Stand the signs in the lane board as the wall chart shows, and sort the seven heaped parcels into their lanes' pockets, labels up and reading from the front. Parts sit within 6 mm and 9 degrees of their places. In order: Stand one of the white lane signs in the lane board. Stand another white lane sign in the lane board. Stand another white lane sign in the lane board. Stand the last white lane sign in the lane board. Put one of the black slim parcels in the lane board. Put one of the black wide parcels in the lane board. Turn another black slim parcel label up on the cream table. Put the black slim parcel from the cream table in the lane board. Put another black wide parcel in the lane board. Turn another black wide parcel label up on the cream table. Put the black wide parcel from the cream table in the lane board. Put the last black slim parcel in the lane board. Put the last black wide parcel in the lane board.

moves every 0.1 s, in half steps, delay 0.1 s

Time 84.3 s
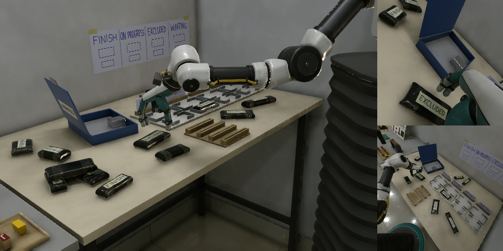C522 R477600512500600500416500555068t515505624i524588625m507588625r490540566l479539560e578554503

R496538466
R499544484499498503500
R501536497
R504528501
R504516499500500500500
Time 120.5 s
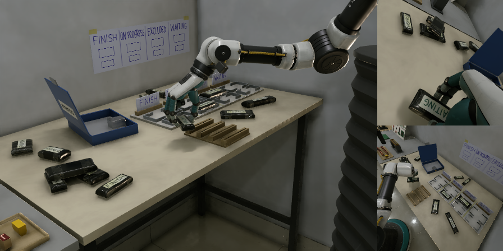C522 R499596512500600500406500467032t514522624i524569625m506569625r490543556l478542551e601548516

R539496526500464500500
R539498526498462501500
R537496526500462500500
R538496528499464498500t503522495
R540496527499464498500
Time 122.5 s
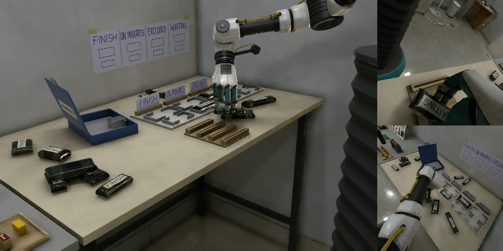C522 R536597539500600500499500400032t515522624i524569625m506569625r490543556l478542551e605524541

R539498524502464499500
R539498526502462499500t501522494i499490497m500489497
R539496526500462500500
R539496526499464498500
R541496525500464500500
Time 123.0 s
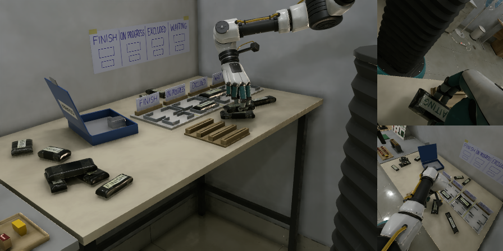C522 R545597546500600500530500405032t515522624i524569625m506569626r490543556l478542551e604523541

R539496526500464500500
R539496526502462499500
R539496526501464497500
R539496526502464499500
R541496525500464500500
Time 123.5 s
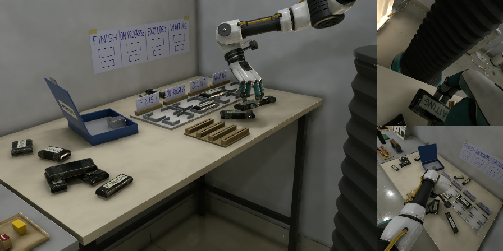C522 R554597553500600500557500418032t515522624i524569625m506569626r490543556l478542551e606522542

R539496524500464500500
R536496520500468500500
R531496518502472499500
R526496515502476499500
R518496511500482500500
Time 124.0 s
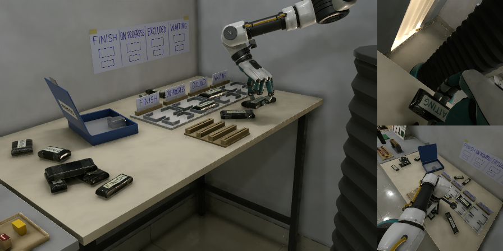C522 R563597559500600500577500437032t515522624i524569625m506569626r490543556l478542551e610519545

R513496507500488500500
R509496501
R504496499
hold
hold
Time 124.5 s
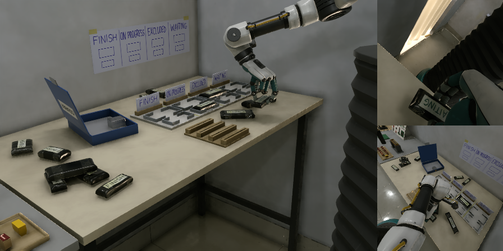C522 R565597561500600500583500444032t515522624i524569625m506569626r490543556l478542551e611518546

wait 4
B501498499
B502492498
B504484495
B506476493
R497500503 B509468490
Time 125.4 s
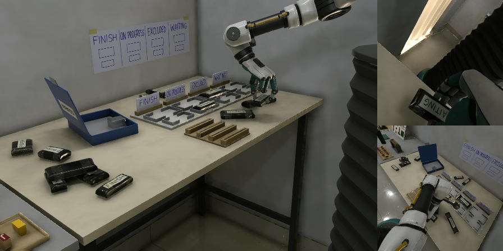C522 R565596563500600501583500444032t515522624i524569625m506569626r490543556l478542551e610518549

B511460488
B512454486
B512451486
B513447485
B514445484
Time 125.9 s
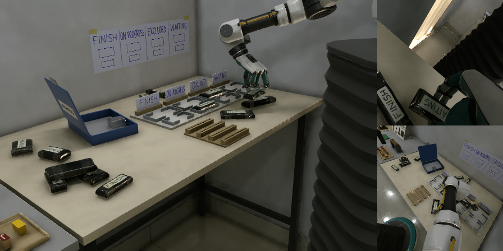C522 R562597587500600500580500440032t515522624i524569625m506569626r490543556l478542551e607518569

B514446483
B514447484
B513450485
R501494496500498500500 B512455486
B510461488
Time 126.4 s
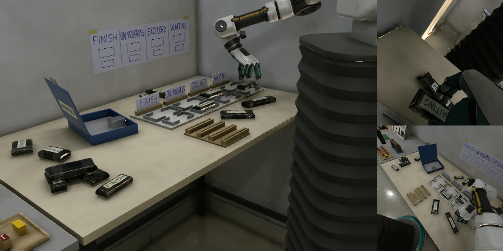C522 R561597617500600500576500435032t515522624i524569625m506569626r490543556l478542551e605518597

B508467490
B506474492
B505482495
hold
hold
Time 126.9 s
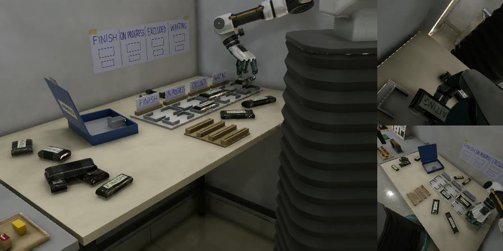C522 R561597635500600500575500433032t515522624i524569625m506569626r490543556l478542551e605518613

Rt503522494i498490498
hold
hold
R501500502
hold
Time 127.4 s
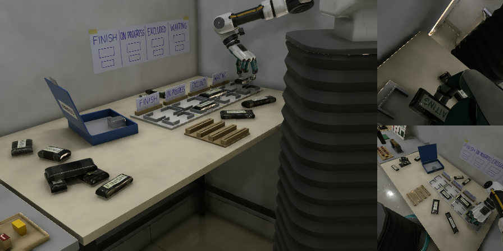C522 R561597634500600500575500434032t516522624i523569625m506569626r490543556l478542551e604518613

hold
hold
R504498501
R511504509
R516512518502498499500t501521494
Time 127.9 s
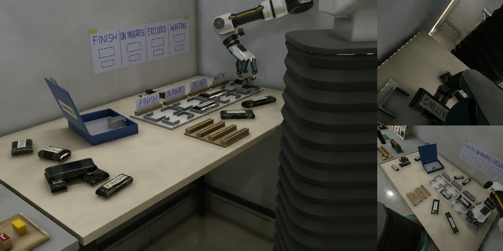C522 R561597635500600500575500434032t516522624i523569625m506569626r490543556l478542551e604518614

R519518521
R517520520502498499500
R513522515
R508518506
R504514499
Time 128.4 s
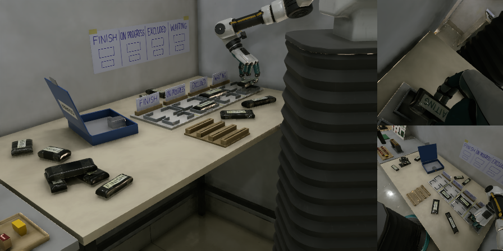C522 R565602640500600501575500434032t516522624i523569625m506569626r490543556l478542551e603523611

R501506497
Rt500521495
hold
hold
R501498497
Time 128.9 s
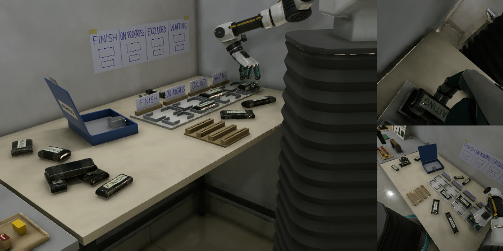C522 R565605640500600501575500434032t515522624i523569625m506569626r490543556l478542551e602525610

R500502500502498499500
R500506500
R500508500
R499508498
R501508497
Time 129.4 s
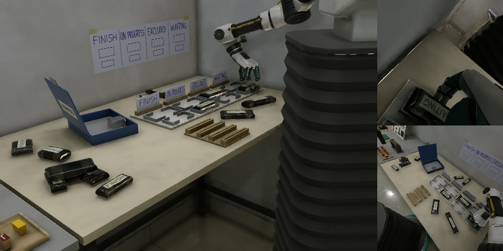C522 R565606641501600501576500435032t515522624i523569625m506569626r490543556l478542551e601527608

R501508496
R501508496
R499506498
hold
hold
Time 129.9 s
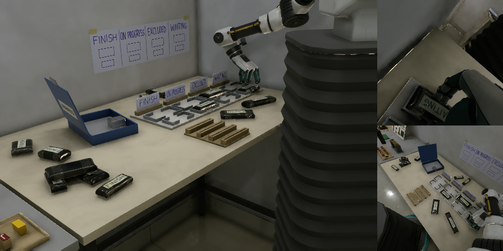C522 R565609641501600501576500435032t514522624i523569625m506569626r490543556l478542551e599529607

R501496497
hold
hold
hold
hold
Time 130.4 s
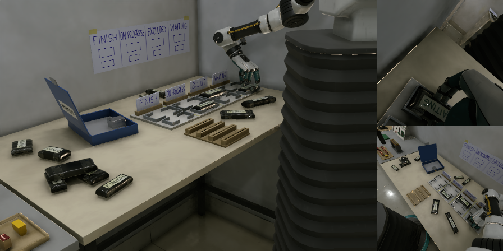C522 R565609641501600501576500435032t514522624i523569625m506569626r490543556l478542551e599529607

hold
Rt501511498i500495499m500494498
Rt500501500i500500501m500499500
Rt500498500i500502500m500502500
Rt500496500i500504500m500504500
Rt500493499i500509499m500510499r500499502l500499501
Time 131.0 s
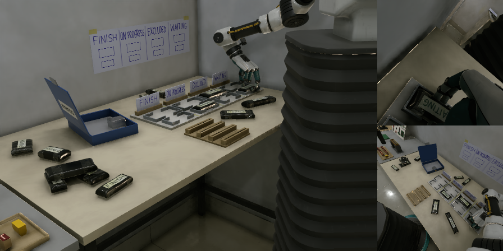C522 R566609641501600501576500435036t514519625i523571626m506570626r490543556l478542551e599529607

Rt500494500i500507500r500497503l500500503
Rt501498500m500505500r500498506l500499504
Rr500499504
Rm500499500l501497504
Rt500501500r500500502l501498503
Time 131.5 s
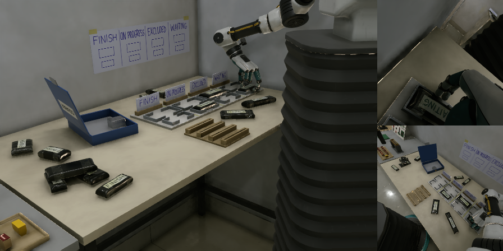C522 R565609641501600502576501435049t515515624i523578626m506579626r490540562l478540555e599529607

Rl501499503
Rr500500502
Rr500500502
R501494496r500500502
R501482496
R499466496
R493450490500504500500
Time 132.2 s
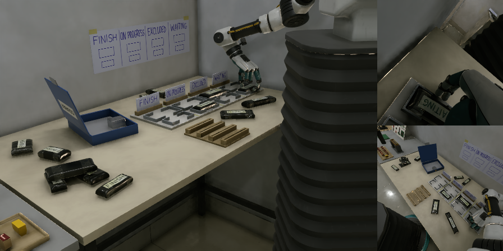C522 R565608641501600501576500435048t515515624i523578626m506578625r490540565l479539559e600529607

R485446478500508500500t500494500i500506500m500506500
R467456454500516500500t500488500i500512500m500512500
R454474433498524501500
R445486417498530501500
R446490414498532501500
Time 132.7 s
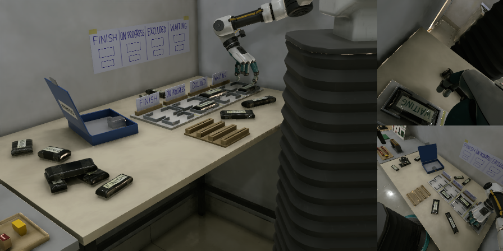C522 R560599634501600502570501428068t515505624i523589626m506589625r490540565l479539559e603521612

R451490410498532501500
R456492407498532501500
R463494407500532500500
R468496405500532500500
R474496403498532501500
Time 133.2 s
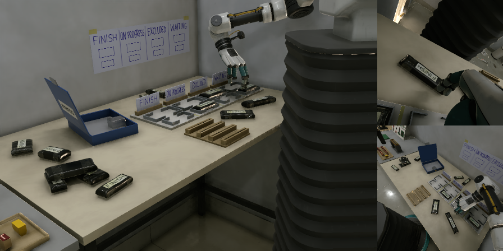C522 R549598613501600501549501413072t515503624i523590626m506590625r490540565l479539559e604522611

R478496402498532501500
R484498400498532501500
R489500399498532501500
R495500397498532501500
R499500402500530500500
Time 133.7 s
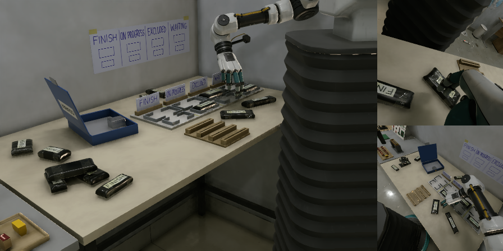C522 R544598590502600500524500403072t515503624i523590626m506590625r490540565l479539559e609524610

R505504406500528500500
R507510414499526503500
R506526439499518503500
R504542465500510500500
R502550485500504500500
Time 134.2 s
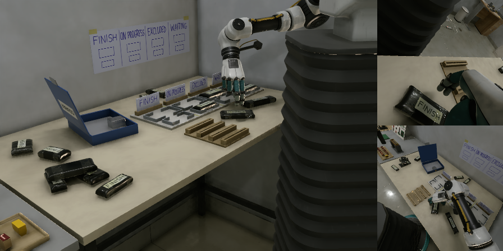C522 R545600569501600500502500400072t515503624i523590626m506590625r490540565l479539559e616532604

R498546494
R497534499500500500500
R497522499
R499510498
R499504498
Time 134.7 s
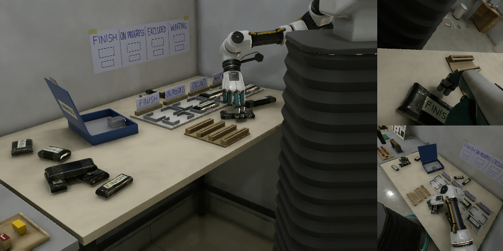C522 R545610568501600500501500400072t515503624i523590626m506590625r490540565l479539559e617542594

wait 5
R497498499
hold
R497498499
hold
hold
Rt500506500i500496500m500495500
R499500498
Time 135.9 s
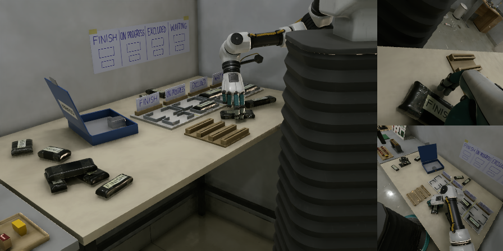C522 R545611568501600500501500400072t515503624i523590626m506590625r490540565l479539559e617543593

Rt500506500i500496500m500495500
Rt500505500i500496500m500495500
Rt500504500i500496500m500495500
Rt500504500i500496500m500495500
Rt500504500i500495500m500495500
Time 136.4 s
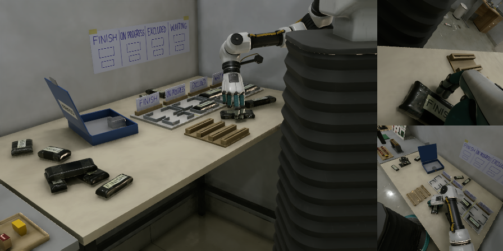C522 R545611568501600500501500400056t515512624i523584626m506582625r490540565l479539559e617543593

Rt500504500i500495500m500495500
Rt500499500i501495500m500501500
Rt500502500i500499500m500499500
Rt500511499i500496500m500495499r500500499l500501499
Rt501520497i499493499m500490498r500500497l500500498
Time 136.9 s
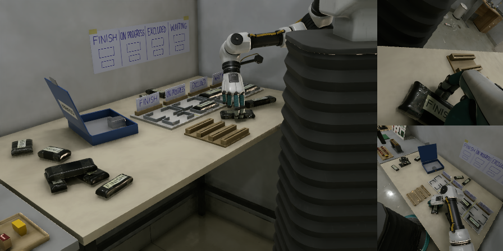C522 R545611568501600500501500400052t515512624i524579626m506579626r490540565l479539559e617543593

Rt502523496i499490498m500489497l501500497
Rr500500497l501500497
Rt502523496i499488498m499487497r500500497
Rr500500497l500500498
R499494498r500500497l500500498
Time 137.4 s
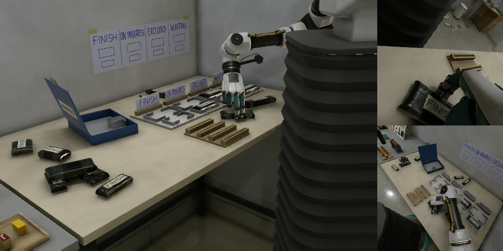C522 R545611568501600500501500400048t515515624i524578625m506578625r490540561l479539555e617543593

R497482499
R497468499m500489497r500501498l500501498
R497452499
R493448498500506500500
R483456499500516500500r499501498l500501499
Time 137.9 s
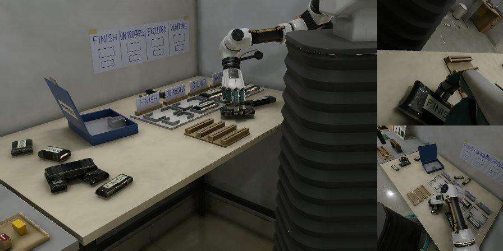C522 R544606568501600500501500400048t516514624i523578625m506577625r491541558l479540552e617539597

R472472498500528500500
R466484498500534500500
R462490499500536500500t501523495r500502499l500501499
R463492501500538500500
R461492502500538500500
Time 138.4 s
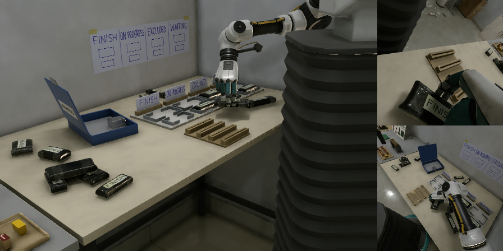C522 R539600568501600500480500402048t516514624i523578625m506578625r490542556l478541551e617534602

R462492499500538500500
R462494499501536502500
R462494499501538502500
R462494499501536502500
R462494499500538500500
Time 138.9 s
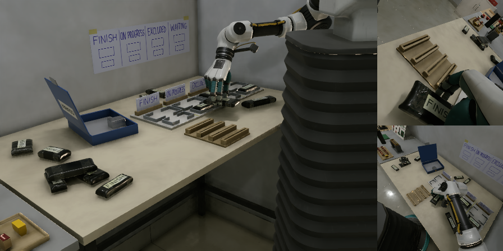C522 R530599569501600499451500413048t516515624i523578625m506578625r490543556l478542551e617536600

R462494499500536500500
R463494501500538500500
R463494501500536500500
R463496501502538499500
R462496499502538499500
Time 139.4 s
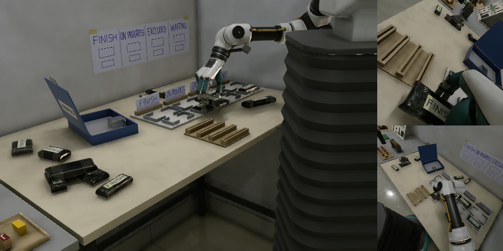C522 R521598569501600498427499432048t516515624i523578625m506578625r490543556l478542551e616543593

R462496499503536501500
R462496499501536502500
R462496499501536502500
R462496499500538500500
R463496501502538499500
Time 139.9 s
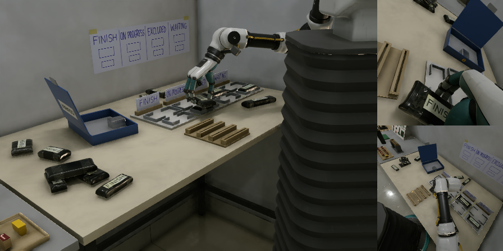C522 R512598570500600498409499457048t516515624i523578625m506578625r490543556l478542551e612552582

R462496499502538499500
R462496499502536499500
R462498499500536500500
R461496502501536502500
R463498501500538500500
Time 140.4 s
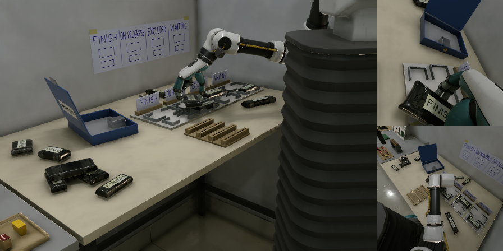C522 R503598570500600498401500487048t516515624i523578625m506578625r490543556l478542551e605558569

R463498501502538499500
R464498499502538499500
R464498499503536501500
R462498499501538502500
R462498499500538500500
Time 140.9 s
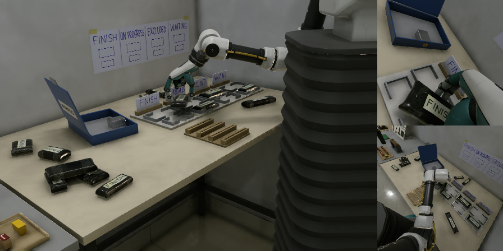C522 R494598571500600499402500518048t516515624i523578625m506578625r490543556l478542551e596562556

R462498499500538500500
R463498501502536499500
R465500501502536499500
R466498500502534499500t500523496
R469498501500532500500
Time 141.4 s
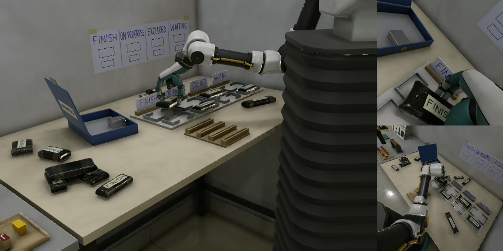C522 R485598571499600499412500547048t516515624i523578625m506578625r490543556l478542551e585561547

R473498502501528502500
R477504501501524502500
R485518498500518500500
R491526499502510499500
R497528499
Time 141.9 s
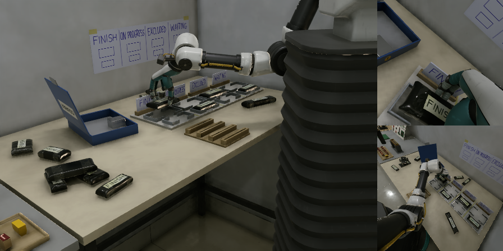C522 R479600572499600499424500565048t514514624i523578625m506578625r490543556l478542551e577559543

R499518498
R501508497
hold
hold
hold
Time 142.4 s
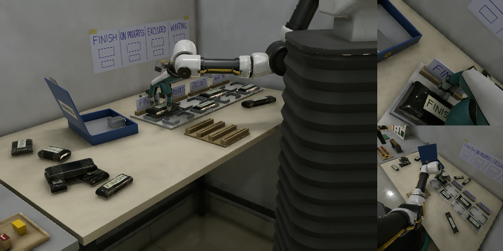C522 R478605572499600499425500567048t514514624i523578625m506578625r490543556l478542551e576559542

hold
hold
R504496499
Rt502523496
hold
R501496497
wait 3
R501502497500502500500
R501506497
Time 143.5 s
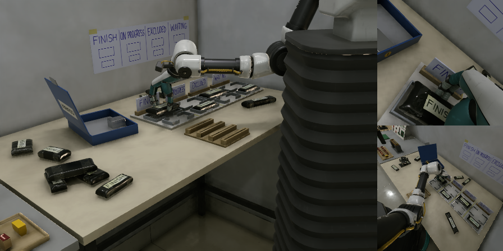C522 R478605572499600500425500567048t515514624i523578625m506578625r490543556l478542551e576559542

R501508497
R501506497
R501506497
R501506497
R501506497t503524496
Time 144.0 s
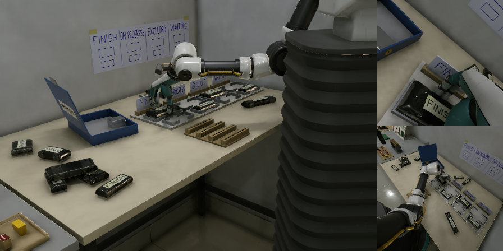C522 R478607572499600499426500567048t515514624i523578625m506578625r490543556l478542551e576559542

R501506497
R502506499
R502506499
hold
hold
